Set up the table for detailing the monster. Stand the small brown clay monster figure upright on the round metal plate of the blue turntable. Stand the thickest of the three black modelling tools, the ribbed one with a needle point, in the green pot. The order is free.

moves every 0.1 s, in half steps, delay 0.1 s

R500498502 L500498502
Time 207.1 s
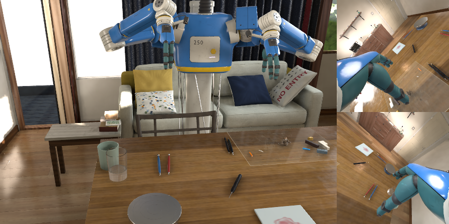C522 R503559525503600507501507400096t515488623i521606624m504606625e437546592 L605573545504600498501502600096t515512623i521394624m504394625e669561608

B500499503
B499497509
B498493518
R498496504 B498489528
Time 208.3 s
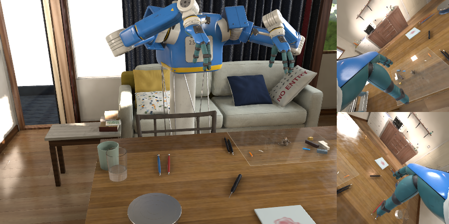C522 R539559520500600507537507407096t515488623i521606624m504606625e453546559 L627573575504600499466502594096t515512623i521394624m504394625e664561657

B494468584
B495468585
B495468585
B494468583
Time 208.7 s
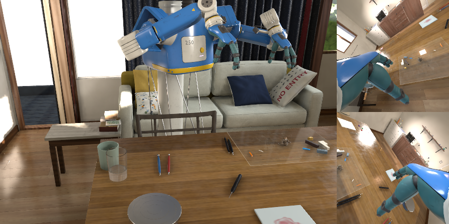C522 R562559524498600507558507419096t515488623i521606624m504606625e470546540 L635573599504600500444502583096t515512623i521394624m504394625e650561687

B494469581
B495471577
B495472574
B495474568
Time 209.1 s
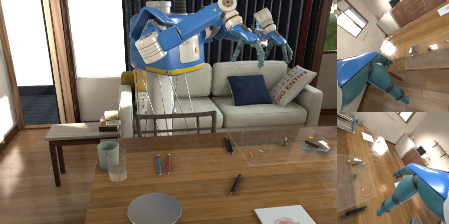C522 R583559533497600506575507434096t515488623i521606624m504606625e489546528 L636572622504600501426502568096t515512623i521394624m504394625e632561712

B496477562
B496480554
B496483546
B497486537
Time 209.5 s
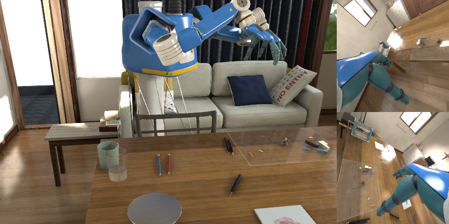C522 R596559541496600506585507447096t515488623i521606624m504606625e504546522 L634573639504600502417502555096t515512623i521394624m504394625e615561726

B498489528
B499493518
B499497509
hold
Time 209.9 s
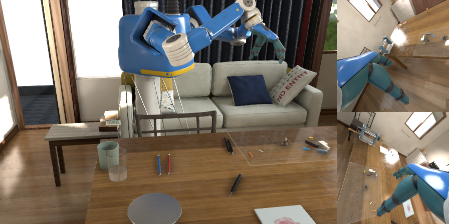C522 R600559545495600506588507452096t515488623i521606624m504606625e510546520 L633572644504600502413502550096t515512623i521394624m504394625e609561731

hold
hold
hold
hold
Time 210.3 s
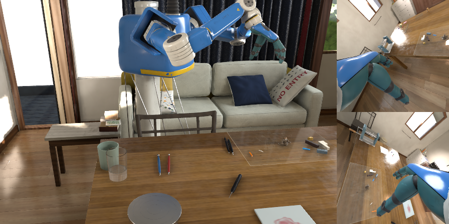C522 R601559545495600506588507452096t515488623i521606624m504606625e510546520 L633573645504600502413502550096t515512623i521394624m504394625e609561731

hold
R498502500 L498502500
R498514502e502518500 L498514502e500518498
R498530502e502534500 L498530502e500534498
R498544502e502546500 L498544502e500546500
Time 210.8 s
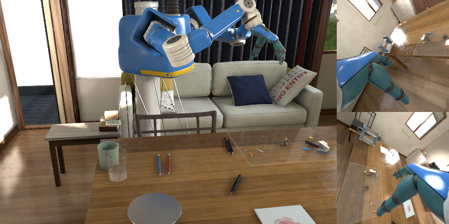C522 R600562546496600505588507452096t515488623i521606624m504606625e510549520 L633576645504600502413502550096t515512623i521394624m504394625e609564731

R498552500e500552500 L498554500e498552500
R498554500e498552500 L498554500e498552500
R498548500e500548500 L498548500e500548500
R498542502e502546500 L498542500e502546498
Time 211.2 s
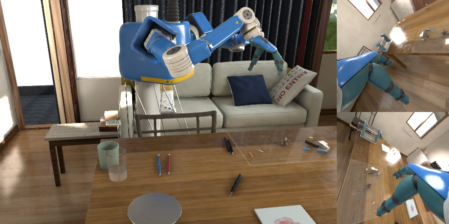C522 R601573545495600506588507452096t515488623i521606624m504606625e510559520 L633586645504600502413502550096t515512623i521394624m504394625e608573731

R498542502e502548500 L498544502e502548498
R498546502e502552500 L498546502e500552498
R498544500e502548500 L498544502e500548498
R498546500e502550500 L498544500e500548498
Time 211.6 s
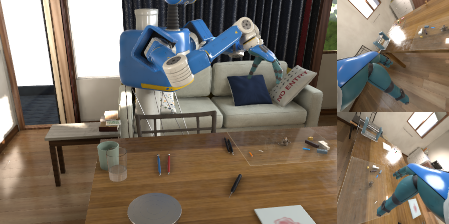C522 R601582545495600506588507452096t515488623i521606624m504606625e510568520 L633596645504600502413502550096t515512623i521394624m504394625e608583731

R498542500e502546500 L498540500e500544498
R498538502e502542500 L498538500e500542498
R498534502e502538500 L498536502e502540498
R498528502e504538500 L498528502e504538496
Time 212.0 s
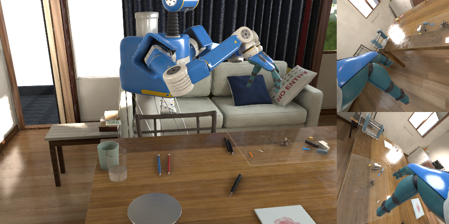C522 R601590546496600506588507452096t515488623i521606624m504606625e510577520 L633604645504600502413502550096t515512623i521394624m504394625e608591731

R498514500e504526500 L498514500e504526498
R498502500 L498502500
hold
hold
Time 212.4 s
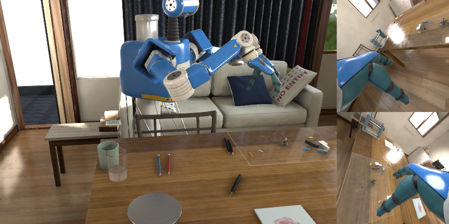C522 R601592545496600506588507452096t515488623i521606624m504606625e510580520 L633606645504600502413502550096t515512623i521394624m504394625e609594731

hold
hold
R502508500500496500500t500508501i500493501m500492500
R506518498500494500500t500512501i500488501m500488500
R512536496500488500500t500512501i500486501m500488500
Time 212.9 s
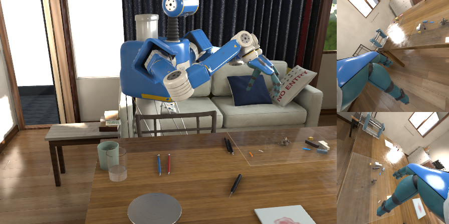C522 R601594545495600505588507454095t515492624i521601625m504602625e510581520 L633606645504600502413502550096t515512623i521394624m504394625e609594731

R518548495500484500500t500512500i500489500m500488500
R522560493500480500500i500494500m500493500
R524566491500478498500t500509500i500496500m500497500
R526570491500476498500t500505500i500497500m500496500
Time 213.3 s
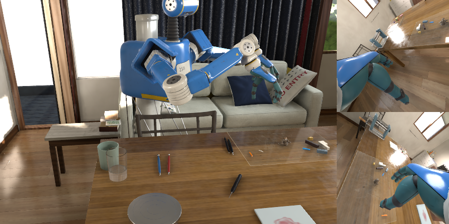C522 R605604544494600505593507464068t515506624i521588626m504589625e509587520 L633606645504600502413502550096t515512623i521394624m504394625e609594731

R526570491500476498500t500509500i500495500
R528570489500478500500t501518498i500488499m500492499
R528570489500478500500t500503500i500498500m500499500
R524566491500478500500t500494500i500502500m500499500
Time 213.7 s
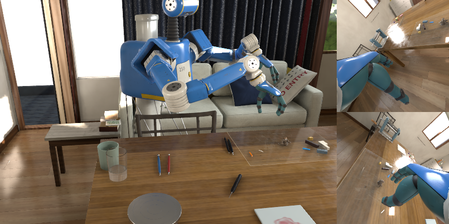C522 R611618542494600504598507479048t516519624i521580625m504584625e509594522 L633606645504600502413502550096t515512623i521394624m504394625e609594731

R518556491500482498500
R512542494500486498500
R508528496500490498500
R504514498
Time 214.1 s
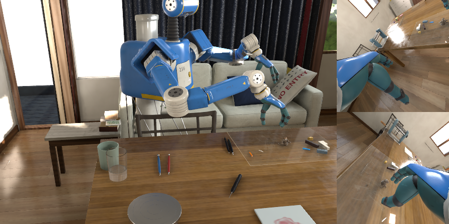C522 R614629541494600504599507491059t515510624i521584625m504584625e509598523 L633606645504600502413502550096t515512623i521394624m504394625e609594731

hold
hold
hold
hold
hold
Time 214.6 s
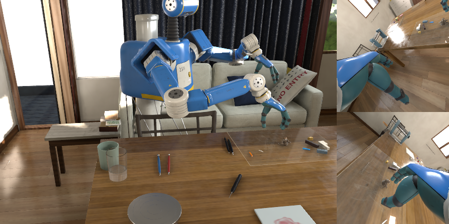C522 R615630541494600504599506492060t515510624i521584625m504584625e509599523 L633606645504600502413502550096t515512623i521394624m504394625e609594731

R498494502
hold
R498494502
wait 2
Rt500499500i500501500m500499500
Rt500495501i499507501m500489497
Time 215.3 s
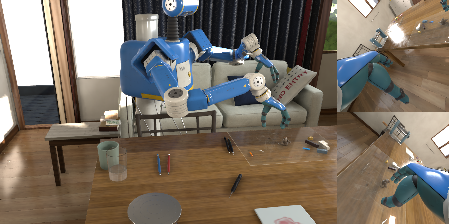C522 R615630541494600504599506492060t515509624i521584625m504584625e509598523 L633606645504600502413502550096t515512623i521394624m504394625e609594731

Rt500487501i497514501m501468479
Rt500483500i495517499m501462461
Rt500484498i495514497m501473456
Ri498507498
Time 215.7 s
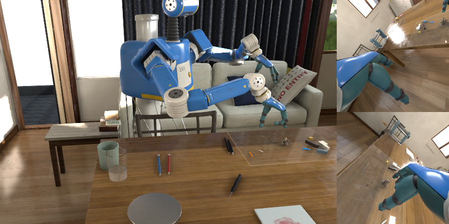C522 R615630541494600504599506492066t515492624i517602625m505546589e509598523 L633606645504600502413502550096t515512623i521394624m504394625e609594731

Ri498504499
Rm501500495
hold
R500496500500498500500t500511501i500489501
R504498498500496500500i500487501
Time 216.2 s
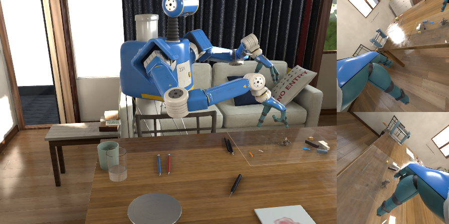C522 R615630541494600504599506492071t515488623i515604624m506544575e509598523 L633606645504600502413502550096t515512623i521394624m504394625e609594731

R512498496500492500500t500514501i500487501
R518500497500490500500t500512500i500488500
R522500495500486500500t500512500i500488500
R526502495500484500500t500512500i500489500
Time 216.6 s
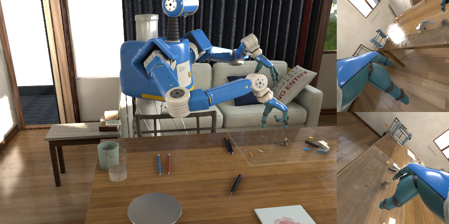C522 R618630540493600503600507499042t515507625i515584626m506544574e512598524 L633606645504600502413502550096t515512623i521394624m504394625e609594731

R528504495500482500500t500511500i500488500
R526508497498482500500t500510500i500493500
R526508499498480498500t500509500i500495500
R524512501500482498500t500500499i500496499
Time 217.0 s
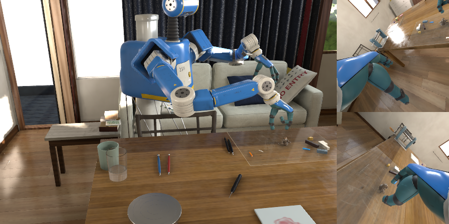C522 R623632540493600502599507510026t515518625i515574626m506544574e517598526 L633606645504600502413502550096t515512623i521394624m504394625e609594731

R522514501500484500500t501509498i502486497m500500498
R520518501500486500500t500502499i500496499m500499500
R516518501500488500500t501511498i501491498m500500498
R510516500500492500500t500500501i499502501m500500501
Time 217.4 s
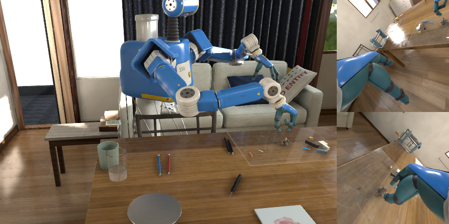C522 R627635540493600501598507521016t516524623i516566624m506544574e522599529 L633606645504600502413502550096t515512623i521394624m504394625e609594731

R506510500500496500500t500506499i500495499m500500498
Rt499495502i499507502m500500501
hold
hold
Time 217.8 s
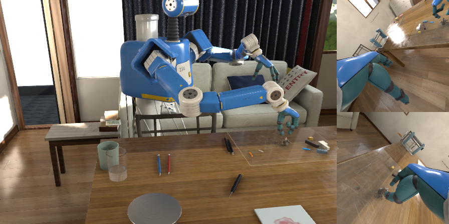C522 R628638540493600501597507523014t515526624i516567625m507544573e523600530 L633606645504600502413502550096t515512623i521394624m504394625e609594731

Rt500498500
R498498500
R498504500
R498510502
R498514502
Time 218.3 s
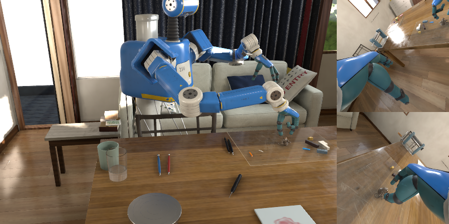C522 R628638540493600501597507523020t515523624i515571626m507544574e523601530 L633606645504600502413502550096t515512623i521394624m504394625e609594731

R496516502
R496514502
R496512502
R498506502
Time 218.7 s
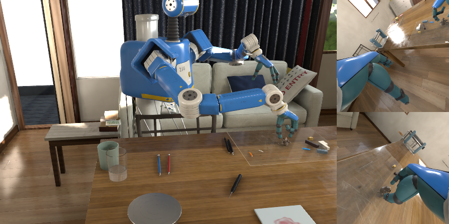C522 R628642540493600501597507523020t515522624i515571626m507544574e523602530 L633606645504600502413502550096t515512623i521394624m504394625e609594731

R498506500
R500502500
hold
hold
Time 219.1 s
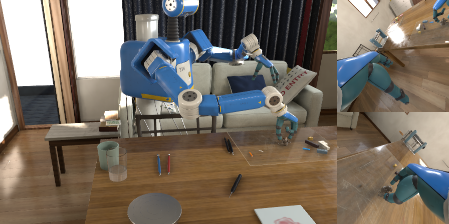C522 R628643540493600501597507523020t515522624i515571626m507544574e523603531 L633606645504600502413502550096t515512623i521394624m504394625e609594731

hold
Rt500505500i500495500
hold
Rt500505500i500494500
Rt500504500i500494500
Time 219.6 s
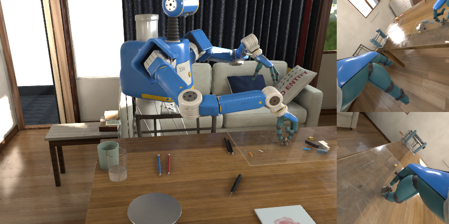C522 R628643540493600501597507523013t515527624i515566626m507544574e523603531 L633606645504600502413502550096t515512623i521394624m504394625e609594731

Rt500504500i500494500
Rt500504500i500494500
Rt500504500i501494500
Rt500504500i501494500
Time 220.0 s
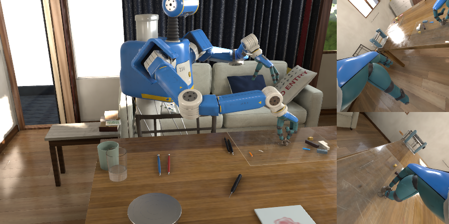C522 R628643540493600501597507523005t515531624i516560626m507544574e523603531 L633606645504600502413502550096t515512623i521394624m504394625e609594731

Rt500504500i501494500
Rt500505500i501493499
Rt500506500i501492499
Rt500507500i500496499
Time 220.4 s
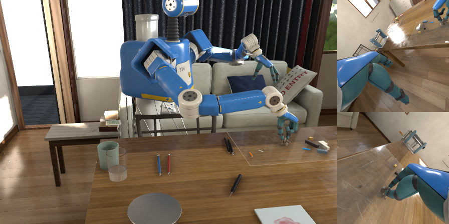C522 R628643540493600501597507523002t515533625i516557627m507544574e523603531 L633606645504600502413502550096t515512623i521394624m504394625e609594731

Rt501505498i501494498
Rt501510497i502488497m500500499
Rt501511496i502487496m500500497
Rt501511497
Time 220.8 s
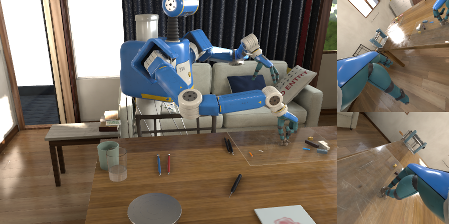C522 R628643540493600501597507523000t515534625i516555627m507544573e523603531 L633606645504600502413502550096t515512623i521394624m504394625e609594731

Rm500500497
Rm500500497
Rm500500497
Rm500500497
R498494500m500500497
